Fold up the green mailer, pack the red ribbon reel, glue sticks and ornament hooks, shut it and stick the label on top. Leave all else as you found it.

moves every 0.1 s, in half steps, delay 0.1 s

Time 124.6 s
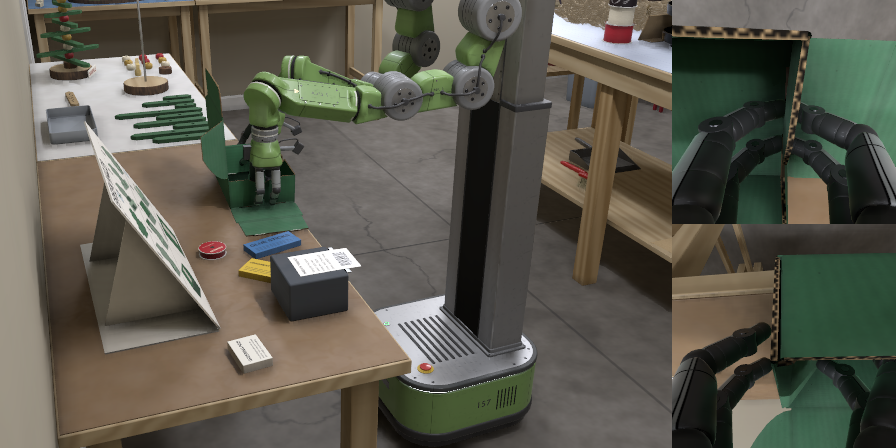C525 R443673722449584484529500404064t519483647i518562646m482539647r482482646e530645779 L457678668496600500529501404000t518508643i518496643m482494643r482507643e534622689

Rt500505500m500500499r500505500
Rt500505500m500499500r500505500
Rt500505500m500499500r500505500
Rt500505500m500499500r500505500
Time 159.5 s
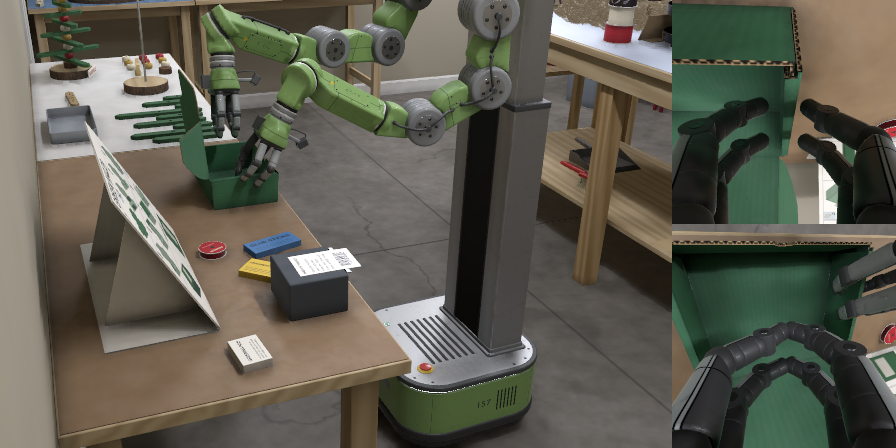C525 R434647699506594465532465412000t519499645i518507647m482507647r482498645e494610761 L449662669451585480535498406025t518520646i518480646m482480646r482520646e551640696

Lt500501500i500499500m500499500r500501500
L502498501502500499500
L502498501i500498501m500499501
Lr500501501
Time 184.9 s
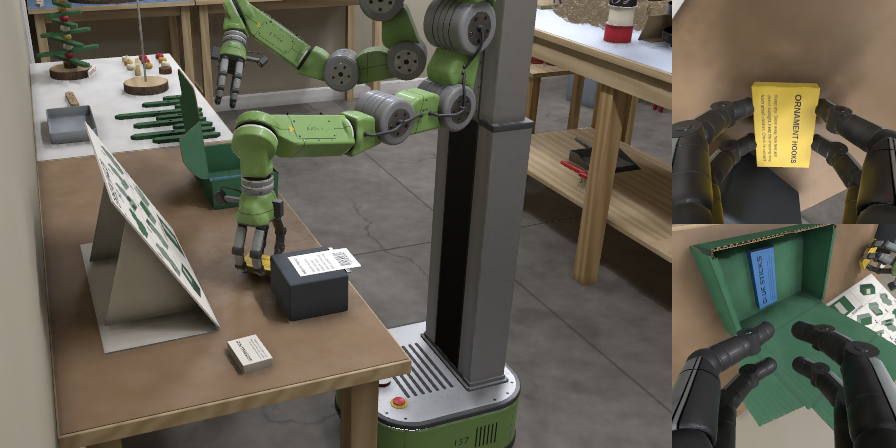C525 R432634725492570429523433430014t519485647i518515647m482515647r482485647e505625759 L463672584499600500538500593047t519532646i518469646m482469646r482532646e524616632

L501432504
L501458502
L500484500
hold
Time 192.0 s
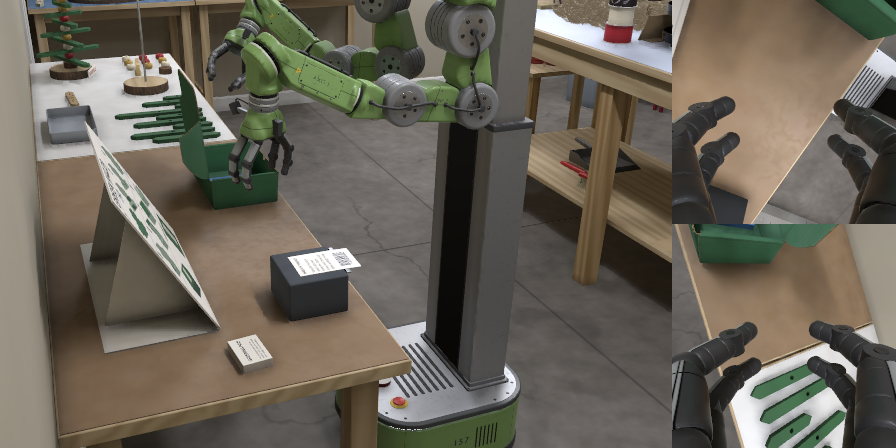C525 R423635774460572443412452501047t519468647i518531647m482531647r482469647e505625771 L461647629492599511564497576087t519551646i518449646m482449646r482552646e532614651

R516522554486546479500t500498500i500502500m500502500r500498500 L525496436502480501500t499501500i500499500m500499500r500501500
R518522553486546481500t500494500i500507500m500507500r500493500e511504501 L525494436502480501500t499504500i500496500m500496500r500504500e503502474
R521524558484548480500t500499500i500502500m500502500r500498500e521506502 L528494433504480501500t500501500i500499500m500499500r500501500e502500472
R525534578478564473500t500493500i500507500m500507500r500493500e524508503 L540494409505474503500t500506500i500494500m500494500r500506500e508494462
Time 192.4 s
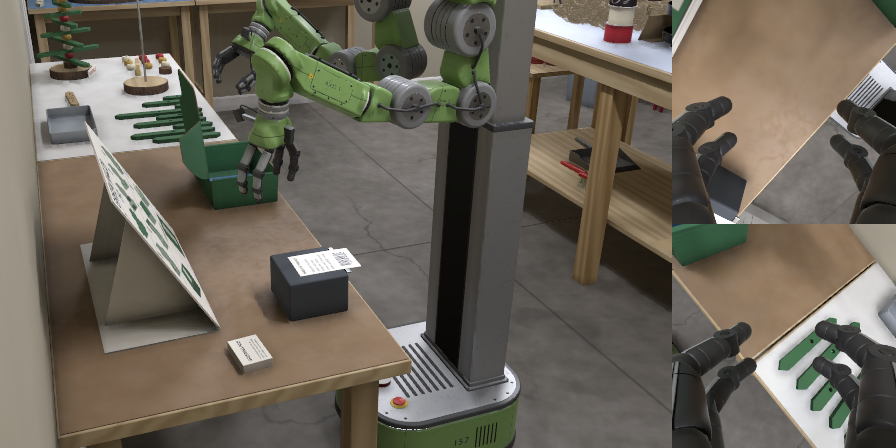C525 R426640787453572450413469538057t519463647i518536647m482536647r482464647e509626772 L466646615489599512552495585092t518554646i518446646m482446646r482554647e534613646

R529544598471582467500t500498500i500502500m500502500r500498500e521510506 L550492385505468503500t500501500i500498500m500499500r500501500e508490450
R533546607471588465500t500493500i500507500m500507500r500493500e517508509 L553490374507464504500t500506500i500494500m500494500r500506500e505488440
R536544608470588463500t500498500i500503500m500503500r500498500e510504514 L552490372507462504500t500501500i500499500m500499500r500501500e506488434
R531542606470586463500t500493500i500507500m500507500r500493500e503504510 L551490375507464504500t500506500i500494500m500494500r500506500e507482431
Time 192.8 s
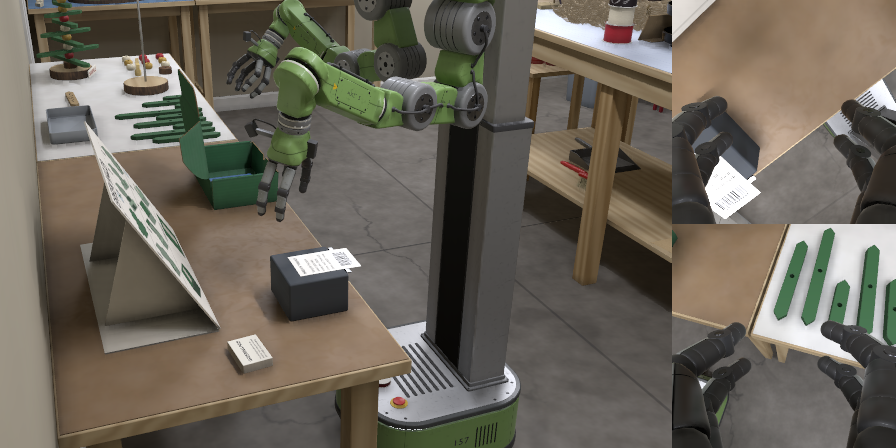C525 R432650809445576465448501585068t519458647i518542647m482541647r482458647e514627774 L476644590483597515530490595102t518559646i518441647m482442647r482559647e535611635

R529542604471586465500t500498500i500503500m500503500r500497500 L554490378505464503500t500501500i500499500m500499500r500501500
R529542604473584466500t500493500i500507500m500507500r500492500 L564494385505462503500t500506500i500494500m500494500r500506500
R531542599475580466500t500497500i500503500m500503500r500497500 L580498402506462505500t500501500i500499500m500499500r500501500
R532538595475578466500t500492500i500508500m500508500r500492500 L604506434506464505500t500506500i500494500m500494500r500506500
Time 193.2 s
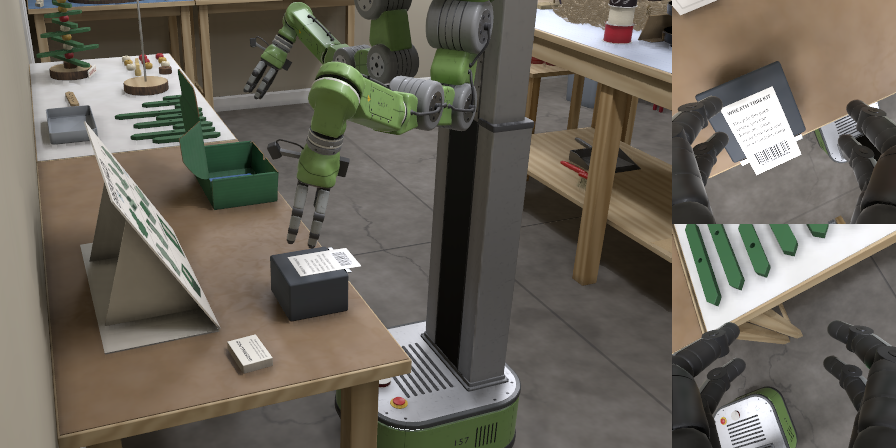C525 R439660832449584480512529595079t519452647i518547647m482547647r482452647e513626780 L488643564477596516503484599111t518564646i518437647m482437647r482563647e538606620

R527532586477570471500t500489500i500511500m500511500r500489500 L622514468503468503500t500501500i500499500m500498500r500501500
R518520553487544483500t500485499i500516499m500516499r500484499 L629520485505470503500t500506500i500494500m500493500r500506500
Rt500483499i500517499m500517499r500483499 L628520488505470503500t500501500i500499500m500499500r500501500
Rt500484499i500518498m500518498r500482498 L625520486507472502500t500506500i500494500m500494500r500506500
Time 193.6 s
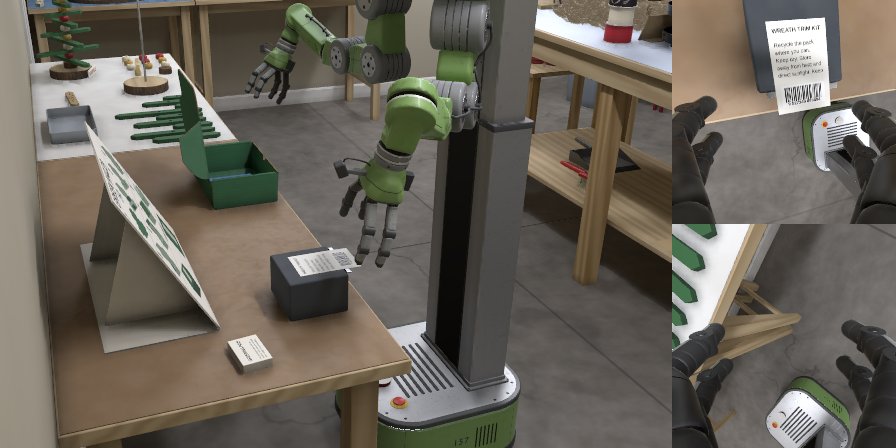C525 R445666847457589486554537576107t519438647i518561647m482561647r482439647e510622789 L514646556470594514479480596121t518569646i518432647m482431647r482568647e550607619

Rt500484496i500518495m500518495r500482495 L623520487506474500500t500501500i500499500m500499500r500502500
R499498498502500499500t500489496i500513495m500513495r500487495 L619522486506474500500t500506499i500494499m500494499r500506499
Rt500491495 L615522487506474500500t500501500i500498500m500499500r500501500e544508502
Rt500495497 L612518492506474500500t500506498i500493498m500493498r500507498e543508498
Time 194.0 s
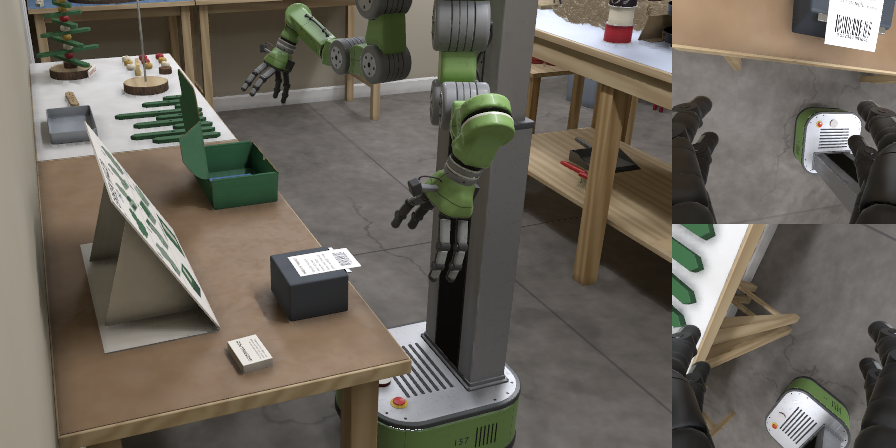C525 R444666846458590488554536576126t519419643i518581642m482581643r482419642e510622789 L541651552466593511460474588126t518573646i518428646m482427646r482573646e562608621

Rt500499499 L611516495504474501500t500500501i500499500m500499500r500501500e543506496
L606516492505476503500t500505497i500495497m500495497r500506497e543504491
L597516490504478501500t500507496i500493496m500493496r500507496e540502488
L560510493502486499500e524500491
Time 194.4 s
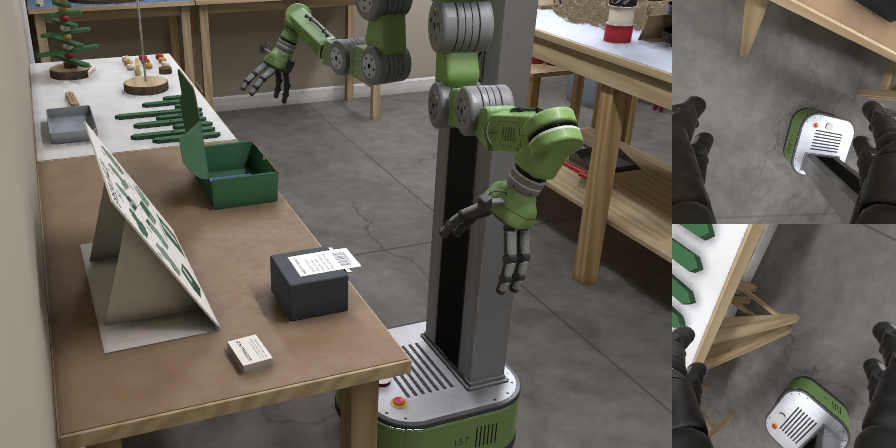C525 R444666846458590488554536576126t519417641i518583641m482583642r482417641e510623789 L564655550462592509445470578126t518577645i518423645m482423645r482577645e571610620

Le508502498
hold
hold
hold
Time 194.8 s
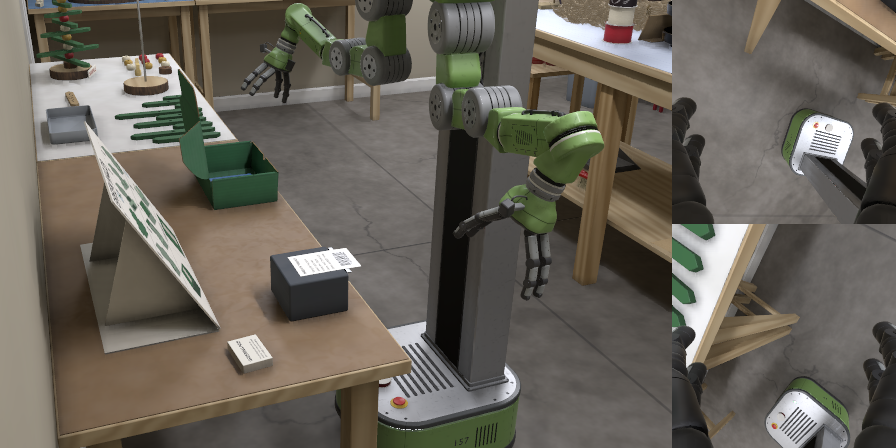C525 R445666846458590488554536576126t519417641i518583641m482583642r482417641e510623789 L569656549462592508442470575126t518583641i518418642m482417642r482583642e575610619

hold
L500502500
hold
R500500500
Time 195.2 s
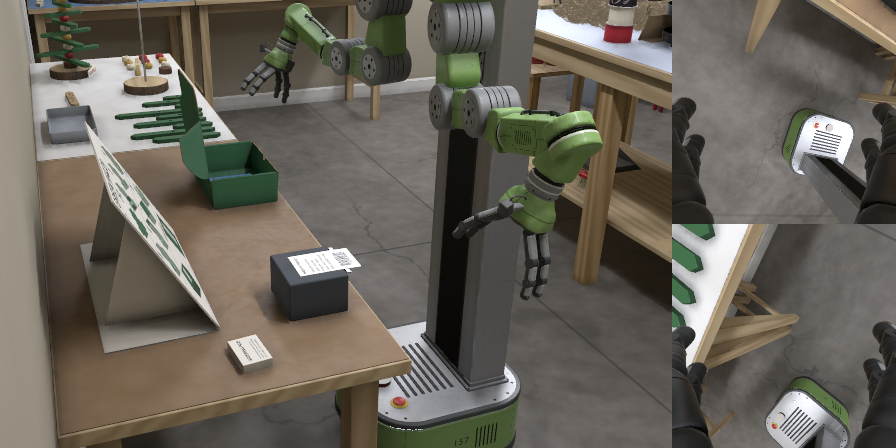C525 R445666846458590488554536576126t519417641i518583641m482583642r482417641e510623789 L569656549462592507442470575126t518583641i518418642m482417642r482583642e574610619

hold
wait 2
R514548490498502494500t500502501i500497501m500497501r500502501
R527596479497506488500t500508504i500489505m500488505r500511505
R533612470496506487500t500504503i500496503m500496503r500504503
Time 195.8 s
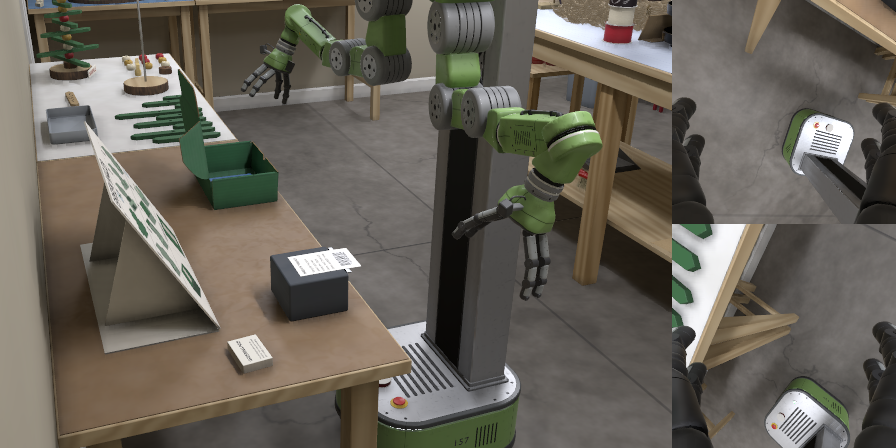C525 R446670845459591488555535576126t519417641i518582642m482582642r482417641e510624788 L569656549462592507442470575126t518583641i518418642m482417642r482583642e574610619

R534606465496504487500t500508504i500488505m500488505r500512505
R533606457496502487500t500498500i500502500m500500501r500498500
R532604451498500486500t500502501i500498501m500498501r500502501
R531602443500498485500t500502501
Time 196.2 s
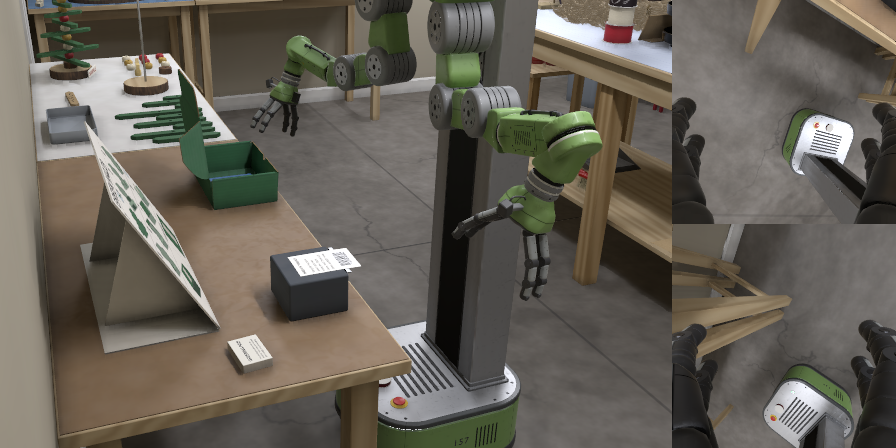C525 R453694837468594485561532573126t519425646i518573646m482572647r482427646e513633781 L569656549462592507442470575126t518583641i518418642m482417642r482583642e574610619

R529600437500494487500t500505502i500487504m500489503r500513504
R529598429500492487500t500502501i500499501m500497501r500501501
R531594422502488485500t500505500i500496500m500496500r500504500
R535590419502484485500
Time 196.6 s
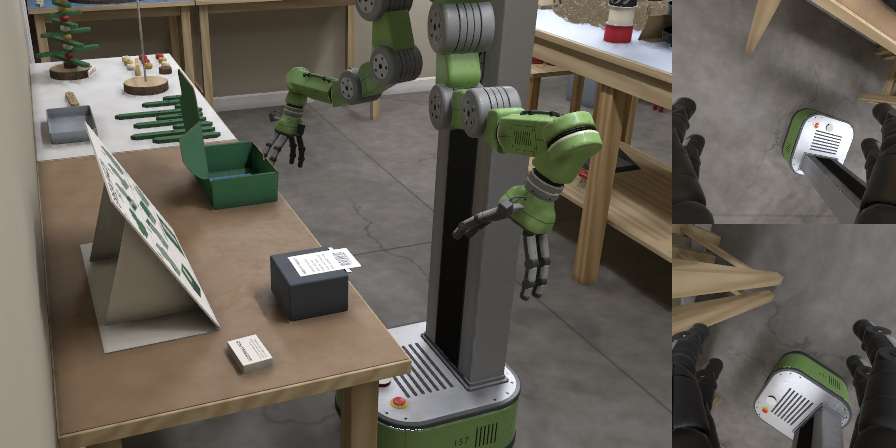C525 R459717823479596484561526575125t519427647i518568648m482568648r482431648e517640773 L569656549462592507442470575126t518583641i518418642m482417642r482583642e574610619

R535586419502482487500t500504500i500498499m500498499
R536580410505478488500t500504500i500497499m500497499r500503499
R536574402505472488500i500497499m500497499r500504499
R535564398505466488500t500503500i500496500m500496500r500504500
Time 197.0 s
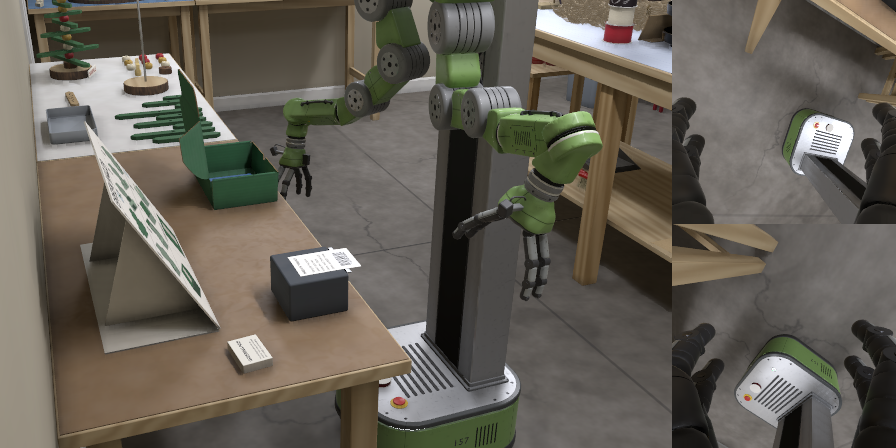C525 R467736804492598484552517584118t519433647i518567647m482566647r482433647e522645763 L569656549462592507442470575126t518583641i518418642m482417642r482583642e574610619

R536558396505460490500t500505500i500495500m500495500r500505500
R535552394506454492500t500509500i500495500m500495500r500505500
R535546392506446492500t500509500i500493500m500493500r500507500
R531536391507438494500t500508500i500490500r500510500
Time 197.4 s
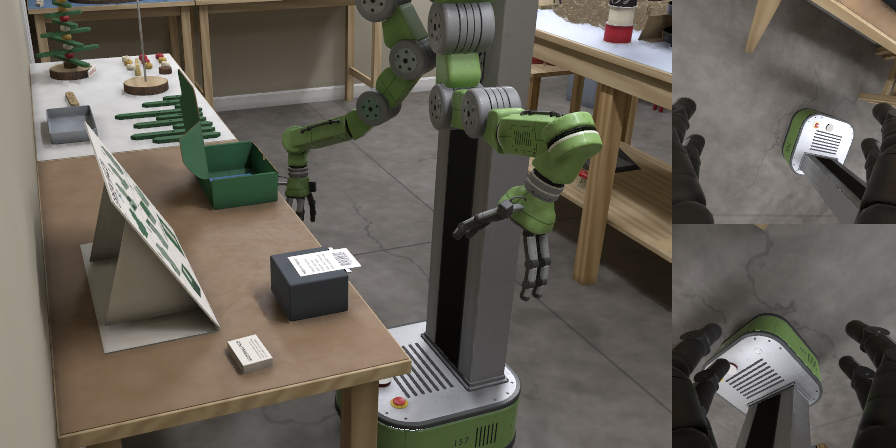C525 R475749781505599489525509596105t519440647i518561647m482560647r482439647e529648756 L569656549462592507442470575126t518583641i518418642m482417642r482583642e574610619

R530530389506430498500t500506500i500493500m500493500r500507500
R528518383502424501500t500505500i500495500m500490500r500505500
R527508379501422502500t500505500i500495500m500495500r500505500
R523500381499424502500t500505500i500495500m500495500r500505500
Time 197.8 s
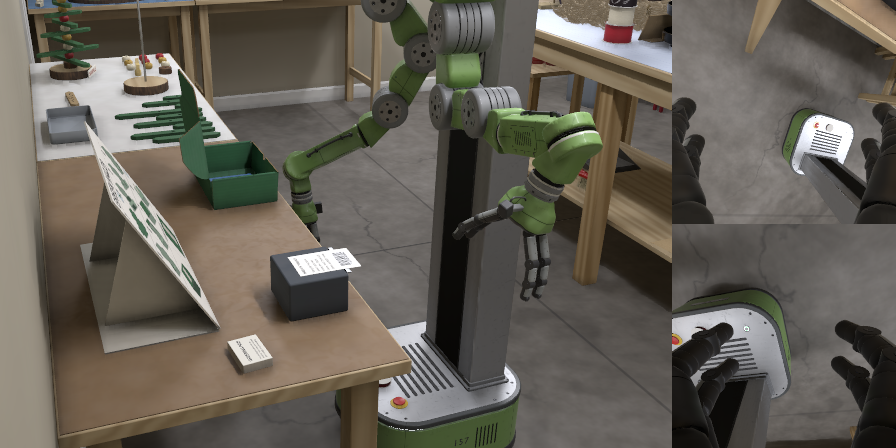C525 R481756756511599500473503596088t519449647i518552647m482552647r482448647e537648756 L569656549462592508442470575126t518583641i518418642m482417642r482583642e574610619

R526494384495428504500t500500499i500495500r500504500 L499498502
R532492389493432504500t500500499
R540490394494436502500t500499500m500498500r500502500
R550488402494440502500t500506500i500488499m500488499r500512499
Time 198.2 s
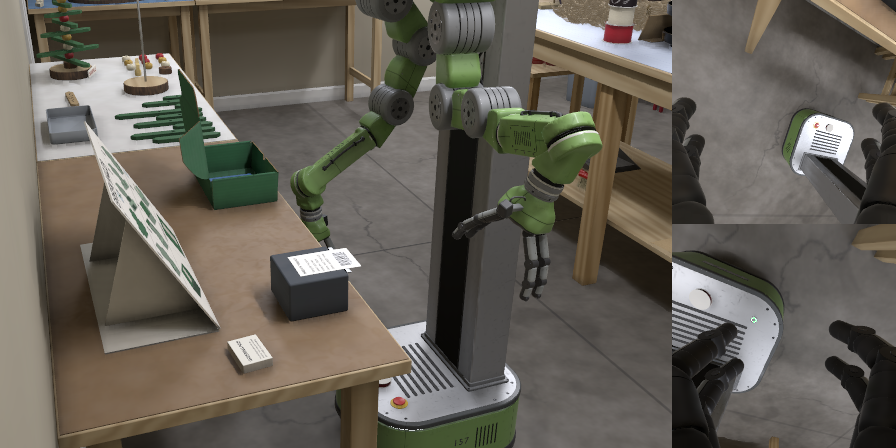C525 R487755731506600506426500567079t519452646i518547647m482547647r482452647e536648760 L569656549462592508442470575126t518583641i518418642m482417642r482583642e574610619

R559488410492442500500t500501500i500499500m500499500r500501500
R568488420492446500500t500501500i500502500m500502500r500498500
R576488426494448500500
R582488438493450498500i500503500m500503500
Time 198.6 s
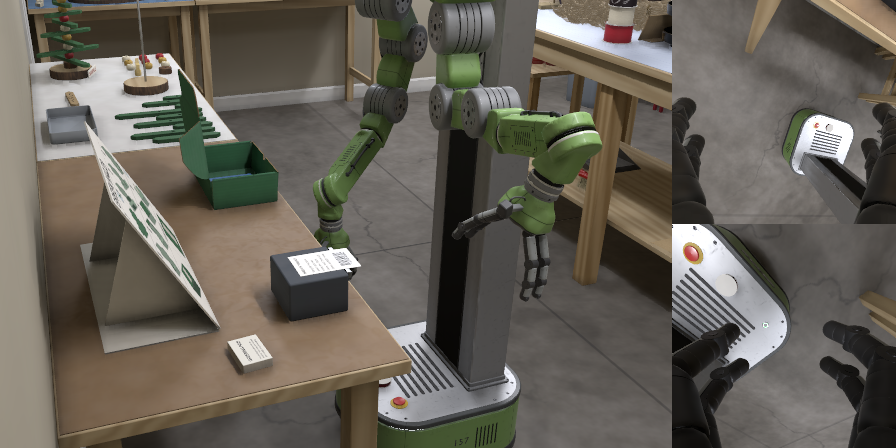C525 R499753710501600505404499529074t519454646i518543647m482544647r482456646e533648762 L569656549462592508442470575126t518583641i518418642m482417642r482583642e574610619

R585488448493452498500
R586488460495454497500
R587486468495456497500
R583486478495458497500
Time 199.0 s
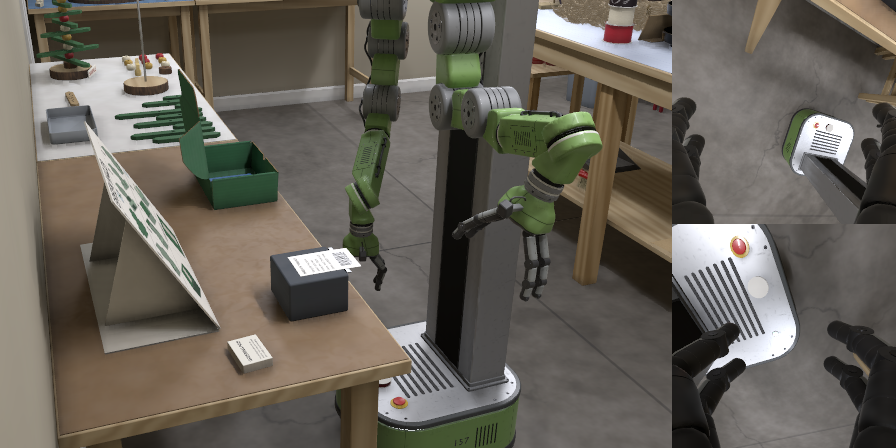C525 R517751699498600503400499491076t519454647i518546647m482546647r482454646e530648762 L569656549462592508442470575126t518583641i518418642m482417642r482583642e574610619

R577490484497462497500
R548494492499478496500
hold
hold
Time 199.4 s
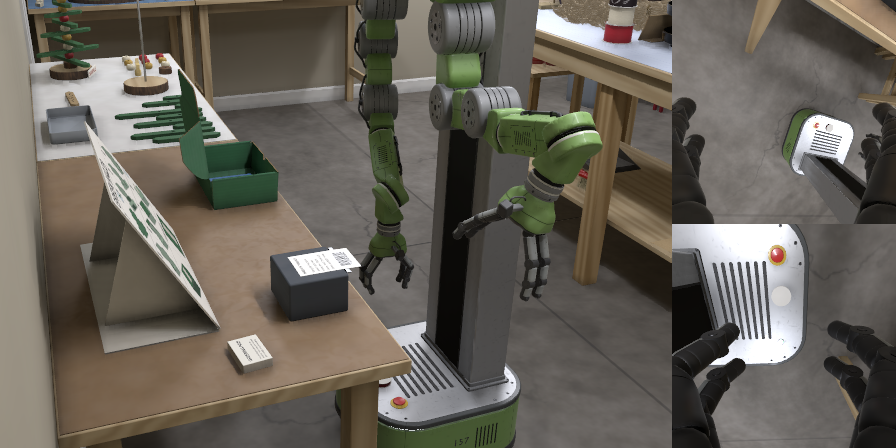C525 R532749695498600500406498466076t519454647i518546647m482546647r482454646e529647761 L569656549462592507442470575126t518583641i518418642m482417642r482583642e574610619

hold
hold
R500500500
R500502500 L501500502
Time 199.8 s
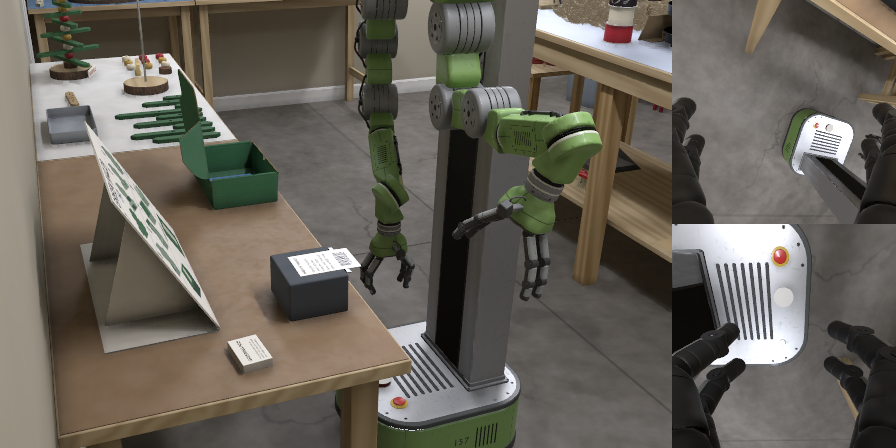C525 R533749695499600500406500466076t519454647i518546647m482546647r482454646e529647761 L569656549462592507442470575126t518583641i518418642m482417642r482583642e574610619

R500508500 L501508502
R500518500e500530506 L501518502e501520498
R500530500e498544509 L501528502e501532498
R501538502e500546506 L499536502e501540498
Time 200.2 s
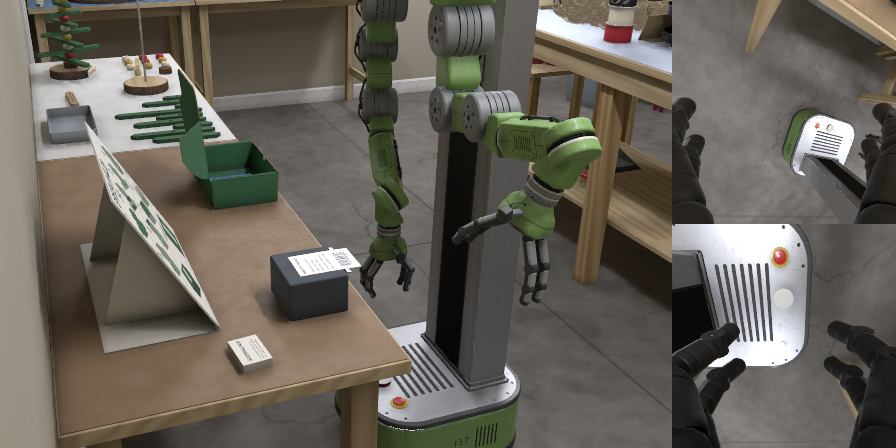C525 R533752694500600500406500466076t519454647i518546647m482546647r482454646e529650761 L569660549462592508442470575126t518583641i518418642m482417642r482583642e574612619

R501544502e500546500 L499544502e501546498
R501554502e499548498 L499554502e501552498
R500556500e501548496 L501556502e501554498
R500552500e501548498 L501550502500500500500e501550498
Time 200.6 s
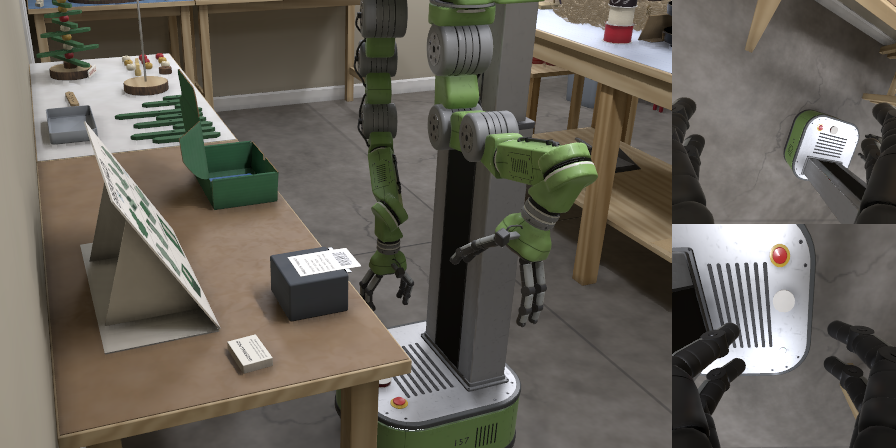C525 R533763695500600500406500466076t519454647i518546647m482546647r482454646e529660761 L569670549462592508442470575126t518583641i518418642m482417642r482583642e574622619

R499546502e500546500 L501542502e501546498
R499542502e501542502 L501540502e499544498
R501542502e500542500 L501542502e499542498
R500542500e500542500 L501542502e499542498
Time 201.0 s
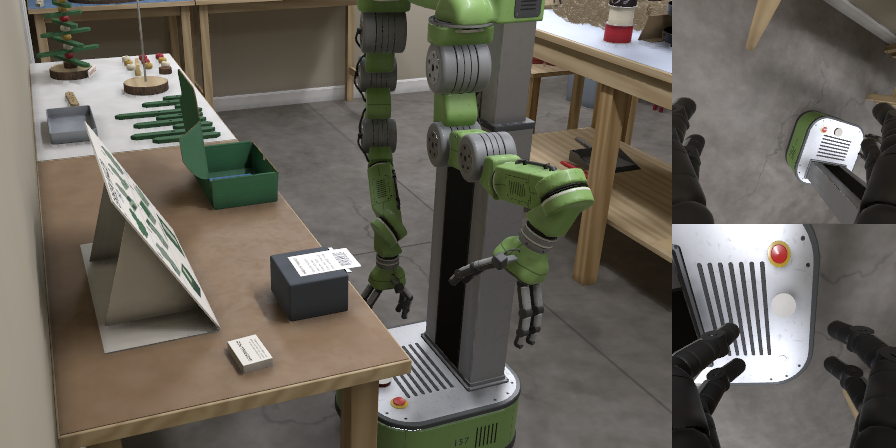C525 R533773695500600500406500466076t519454647i518546647m482546647r482454646e529671761 L569681549462592508442470575126t518583641i518418642m482417642r482583642e574633619

R500542500e500542500 L501540502e500544500
R501542502e500542500 L499542502e500544500
R501540502e501542502 L499538502e499540498
R500538500e501542502 L501536502e499540498
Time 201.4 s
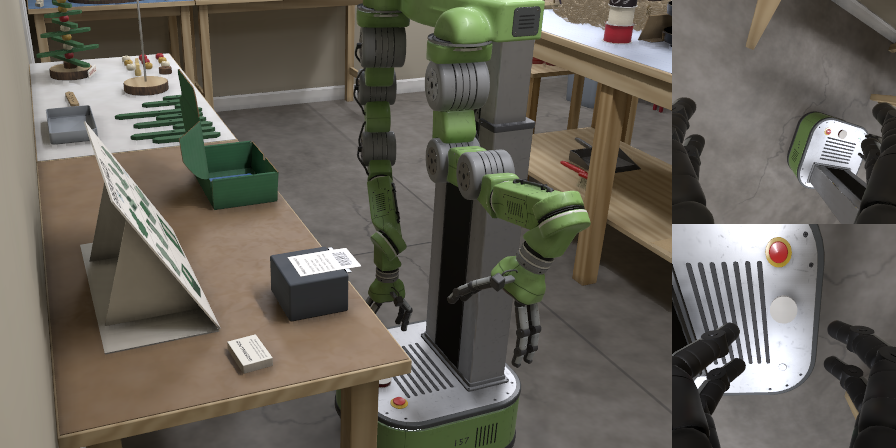C525 R533783695499600500406500466076t519454647i518546647m482546647r482454646e529680761 L569691549462592508442469575126t518583641i518418642m482417642r482583642e574643619

R500542500e500542500 L501540502e501542498
R501542502e500542500 L501542502e499542498
R501542502e500540500 L501540502e499542498
R500540500e500540500 L501538502e499540498
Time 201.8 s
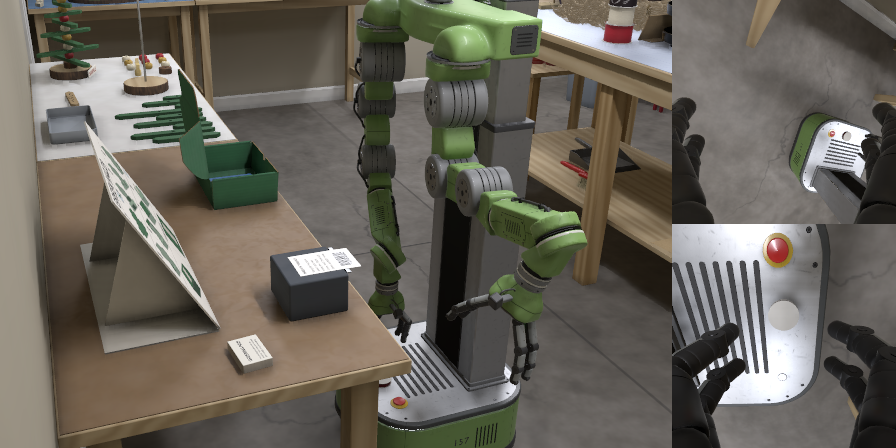C525 R533792695500600500406500466076t519454647i518546647m482546647r482454646e529690761 L569700549462592508442469575126t518583641i518418642m482417642r482583642e574652619

R500540500e500540500 L501538502e499540498
R498538501e501540502 L499538502e499540498
R499536502e501540502 L499536502e499540498
R501532502e499538504 L501530502e499536498
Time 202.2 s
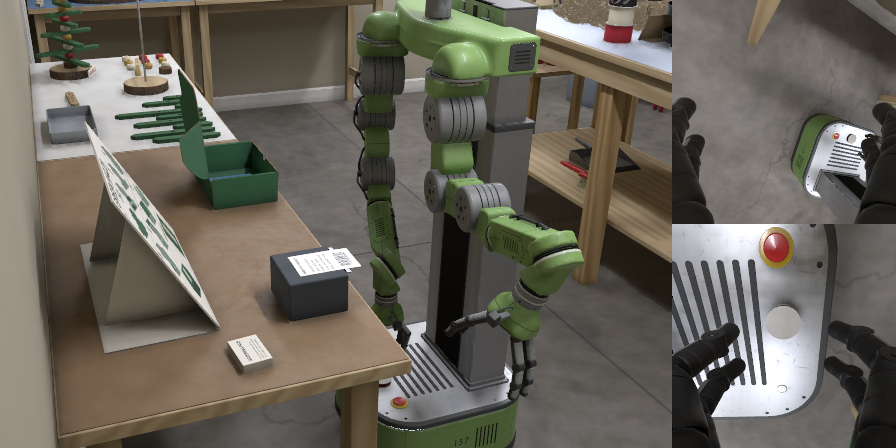C525 R533801694500600500406500466076t519454647i518546647m482546647r482454646e529699761 L569708549462592508442469575126t518583641i518418642m482417642r482583642e574661619

R500522500e499530504 L501520502e501526498
R500512500 L501510502
hold
hold
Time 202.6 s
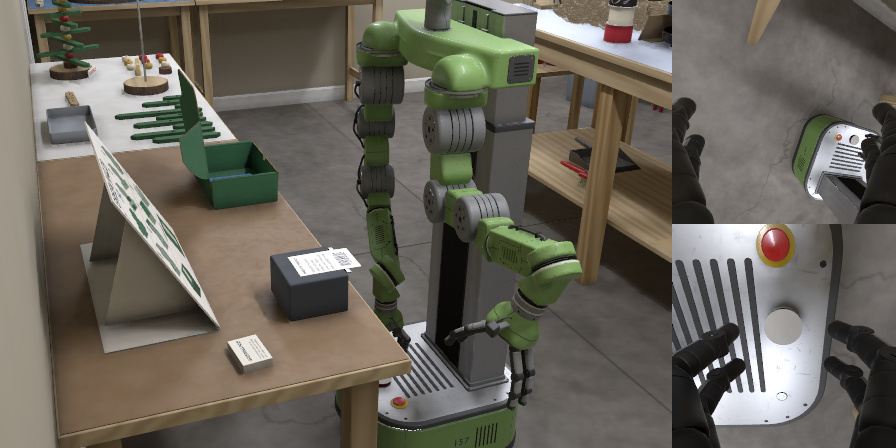C525 R533805695500600500406500466076t519454647i518546647m482546647r482454646e529705762 L569712549462592508442470575126t518583641i518418642m482417642r482583642e574666619

hold
hold
R501530502i500499500m500499500r500501500
R501562504t500505500i500494500m500494500r500507500
R501574504t500502500i500498500m500498500r500502500
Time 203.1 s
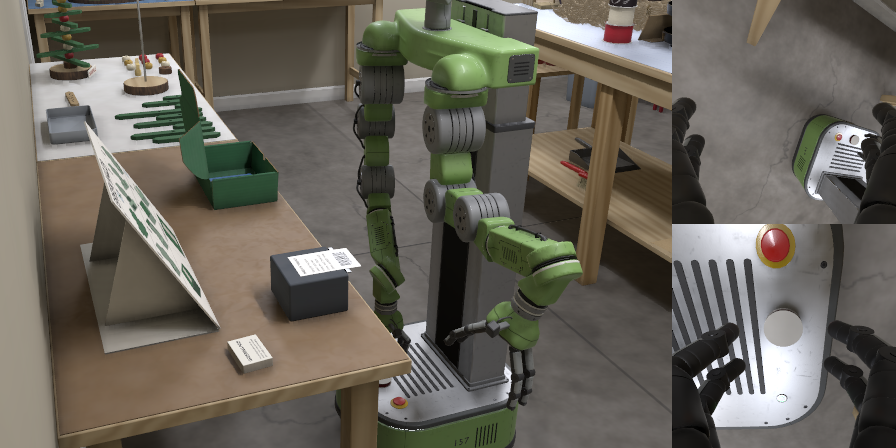C525 R533808695499600500406500466076t519454647i518546647m482546647r482454646e529705761 L569712549462592508442470575126t518583641i518418642m482417642r482583642e574666619

R501570504t500505500i500494500m500494500r500506500
R501552502498500499500t500501500i500499500m500499500r500501500
R500532500t500504500i500494500m500494500r500506500
R500516500t500502500i500498500m500498500r500502500
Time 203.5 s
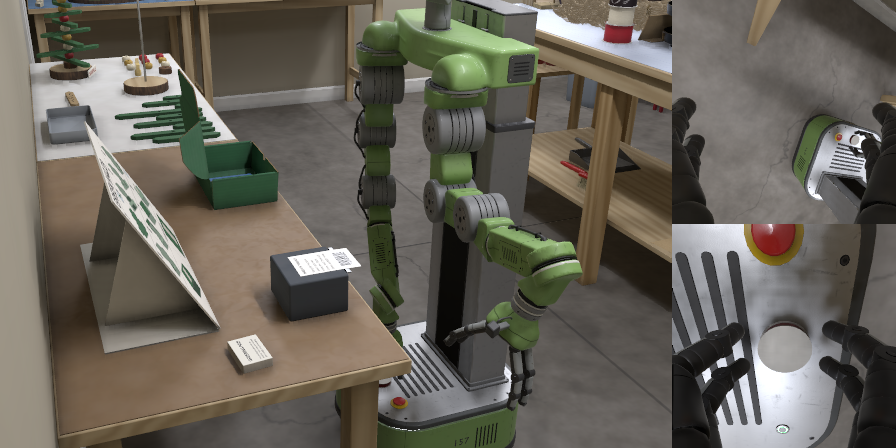C525 R533822695500600501406500466067t519458647i518541647m482541647r482459646e529709753 L569712549462592508442470575126t518583641i518418642m482417642r482583642e574666619

R501506502t500503500i500495500m500495500r500505500
Rt500509499i500488498m500487498r500512498
Rt500502500i500497500m500497500r500503500
Rt500499500i500503500m500503500r500497500
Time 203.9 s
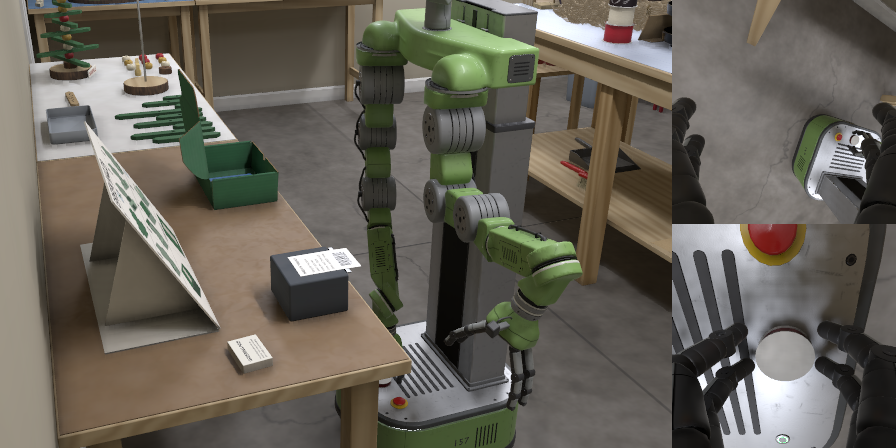C525 R533824695500600500406500466056t519463646i518535646m482535646r482465646e529710752 L569712549462592508442470575126t518583641i518418642m482417642r482583642e574666619

Rm500506501r500494501
R500500500t500502500i500500501m500500501r500500501
R499500498t500505500i500492500m500493500r500507500
R501498498t500502500i500498500m500498500r500502500
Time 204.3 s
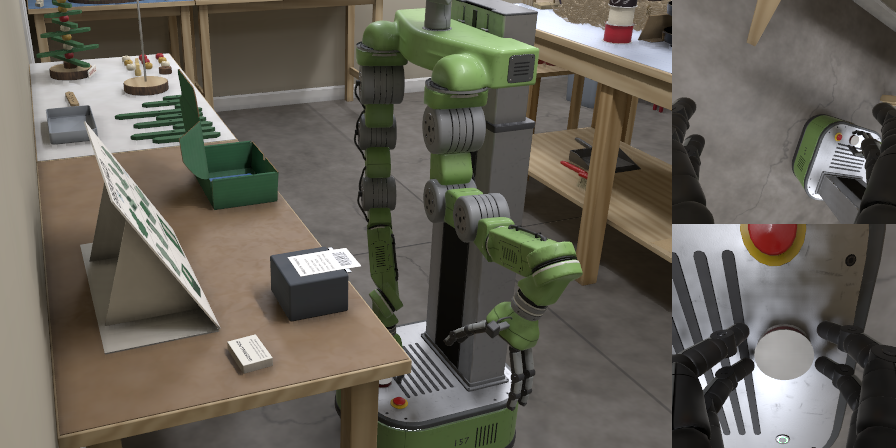C525 R533824695500600500406500466058t519463646i518537646m482538647r482463647e529710752 L569712549462592508442470575126t518583641i518418642m482417642r482583642e574666619

Rt500505500i500496500m500495500r500505500
Ri500495499m500494499r500506499
R500500500t500509498i500487497m500486497r500514497
Rt500512497i500481495m500479495r500520495
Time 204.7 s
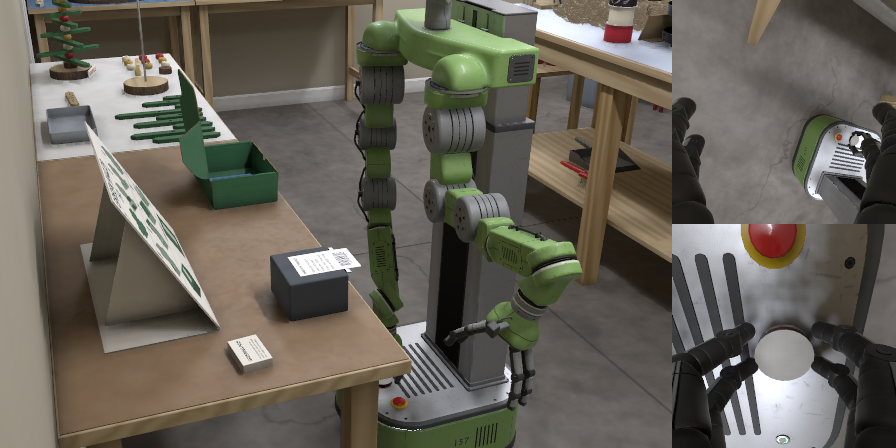C525 R533824695500600500406500466046t519469646i518531646m482533647r482467647e529710752 L569712549462592508442470575126t518583641i518418642m482417642r482583642e574666619

Rt500499501i500503501m500498500r500502500
Rt500497502i500504502r500501500
Rt500500501i500499501m500493499r500507499
Rt500508498i500489498m500486497r500514497
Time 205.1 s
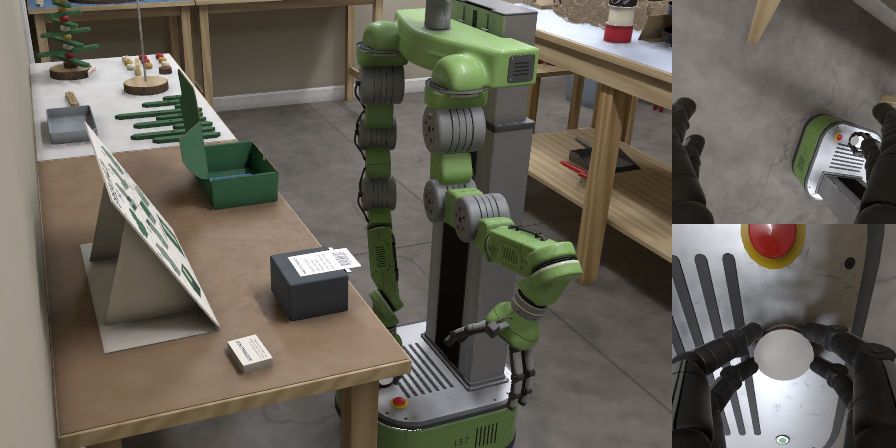C525 R533824695500600500406500466036t519473646i518525646m482532647r482467647e529710752 L569712549462592508442470575126t518583641i518418642m482417642r482583642e574666619

Rt500511497i500483495m500480495r500520495
Rt500496501i500506501m500496500r500506500
Rt499493502i500510502m500496500r500507500
Rt499493502i500511502m500495500r500508500
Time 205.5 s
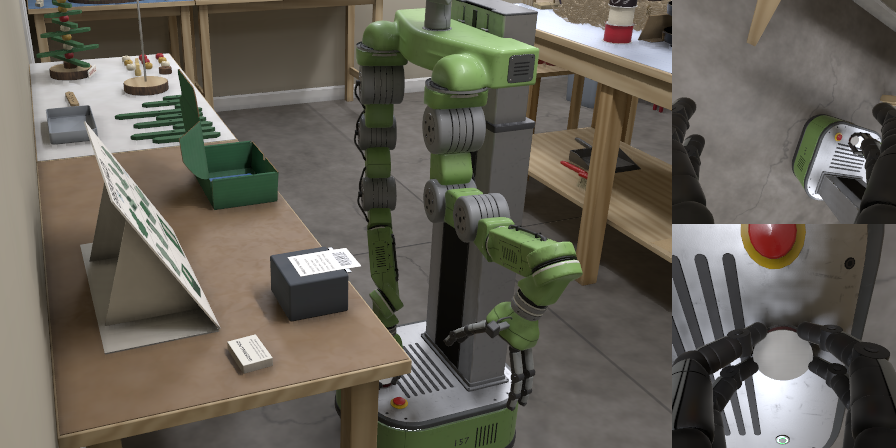C525 R533824695500600500406500466026t519478645i518520645m482531647r482467647e529710752 L569712549462592508442470575126t518583641i518418642m482417642r482583642e574666619

R500492500t500497500m500493499r500509499
R500482500t500500499i500501500m500492499r500509499
R499468502i500498499m500491498r500510498
R499456502t500501500m500490498r500511498
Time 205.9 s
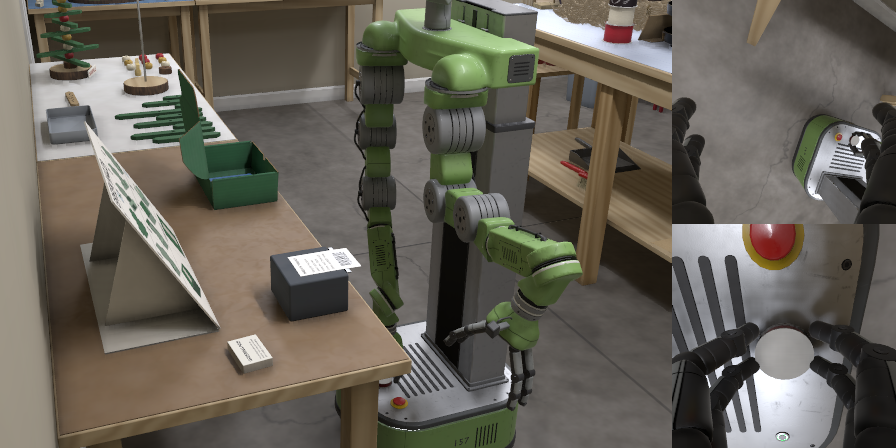C525 R533822695500600500406500466043t518471647i518530647m482532647r482468648e529709753 L569712549462592508442470575126t518583641i518418642m482417642r482583642e574666619

R501442502i500498500
R502438501m500489498r500512497
R502460501m500488497r500513497
R500486500m500487497
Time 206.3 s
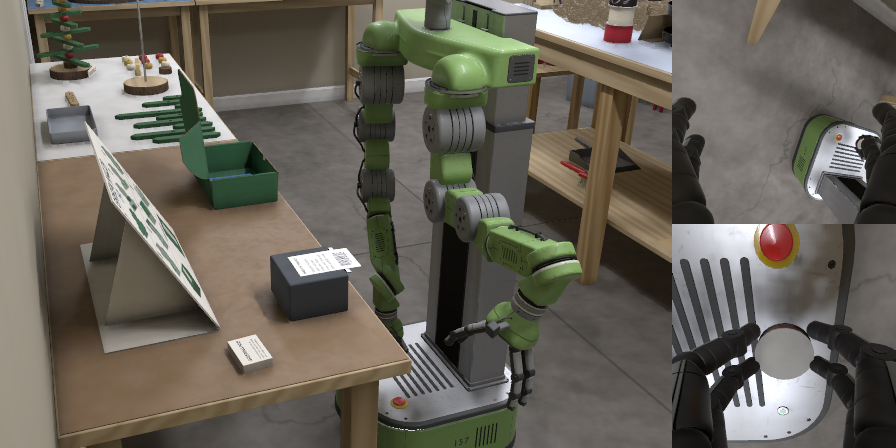C525 R533811695500600499406500466039t518472647i518528647m482532647r482469647e529706760 L569712549462592508442469575126t518583641i518418642m482417642r482583642e574666619

Rm500486497r500514497
Rr500514496
R501500502m500485497r500515496
Rm500484496
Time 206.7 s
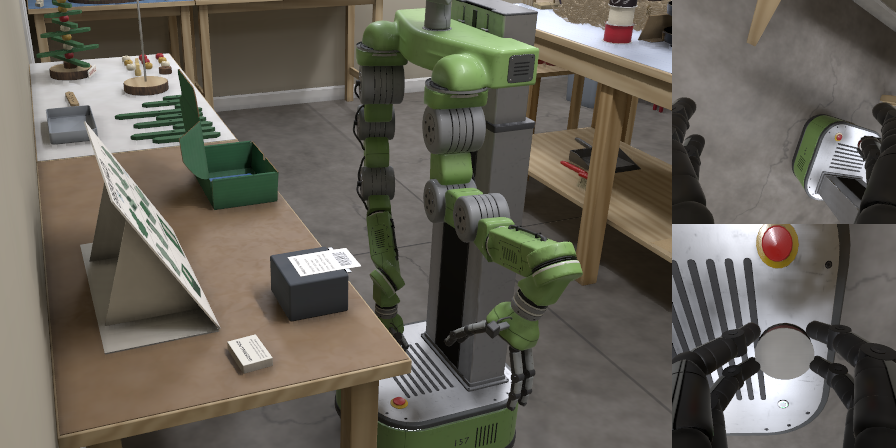C525 R533809695500600500406500466039t518472647i518527647m482532647r482469647e529706760 L569712549462592508442470575126t518583641i518418642m482417642r482583642e574666619

R501492502m500483496r500516496 L501490502
R500480500e501482502 L500478500e499480498
R500466500m500482496r500517496e499466498 L500464500e499466498
R500454500m500481495e500456500 L499454502e499456498
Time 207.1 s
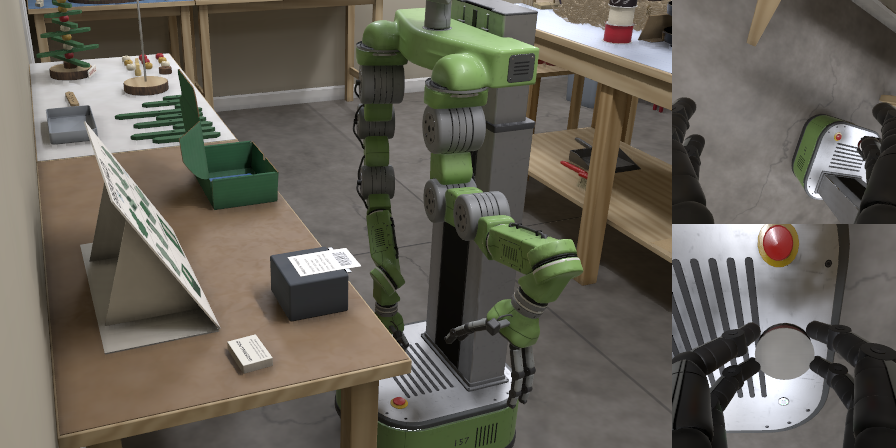C525 R533807695500600500406500466039t518472647i518527647m482532647r482469647e529704761 L569710549462592508442470575126t518583641i518418642m482417642r482583642e574664619

R500446500m500480495r500518495e499452504 L499446504e500448500
R501448502e501452502 L501448502e499450498
R501452502m500479495r500519495e500454500 L501452502e501454498
R499456502m500478494r500520495e500456500 L501454502e499456498
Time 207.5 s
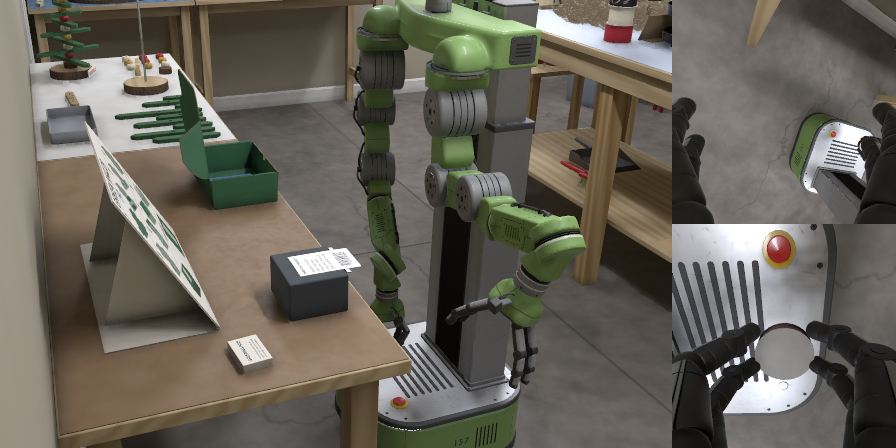C525 R533796695500600500406500466039t518472647i518527647m482531647r482469647e529694761 L569699549462592508442470575126t518583641i518418642m482417642r482583642e574654619

R498458501e499456498 L501456502e499458498
R500456500m500477494r500521494e500456500 L501454502e499456498
R500456500e500456500 L501456502e499456498
R501458502m500476493r500522494e500456500 L501456502e499456498
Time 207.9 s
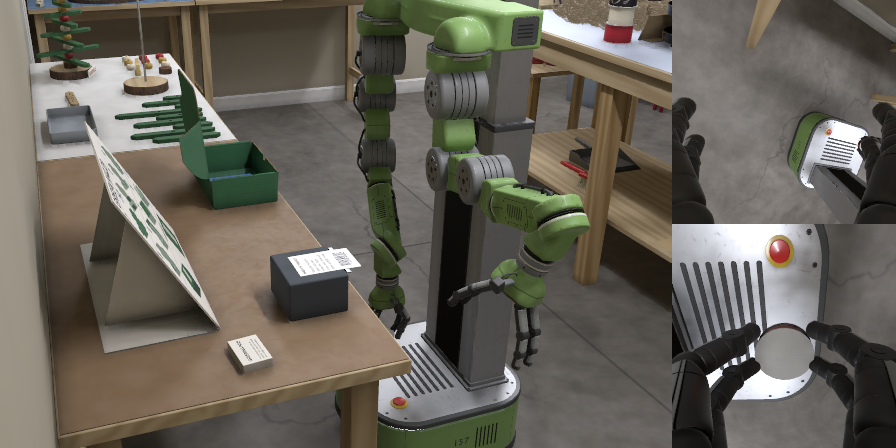C525 R533786695500600500406500466039t518472647i518527647m482531647r482469647e529684761 L569689549462592508442469575126t518583641i518418642m482417642r482583642e574644619

R501460502e499458498 L499458502e499460498
R501468502m500475493r500523493e501460496 L499466502e499466498
R500480500m500474492e500472494 L501478502e499478498
R500492500r500524493
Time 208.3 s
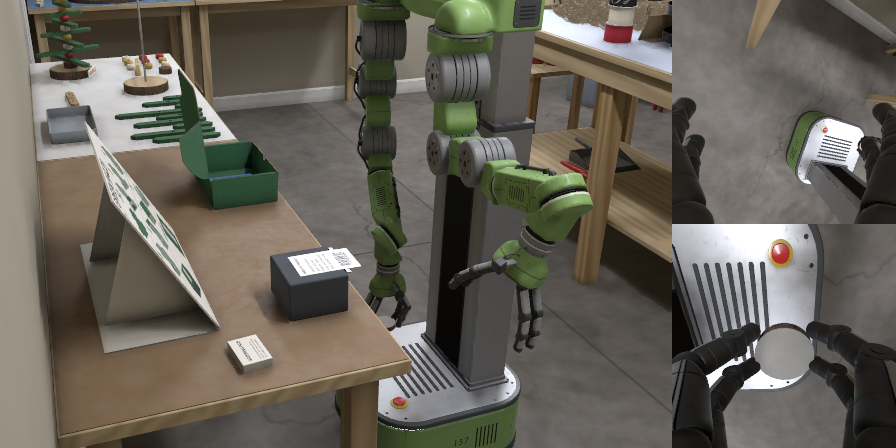C525 R533777695500600500406500466039t518472647i518527647m482531647r482469647e529675761 L569681549462592508442470575126t518583641i518418642m482417642r482583642e574635619

Rm500473492
Rr500525493
Rm500472491r500526492
hold
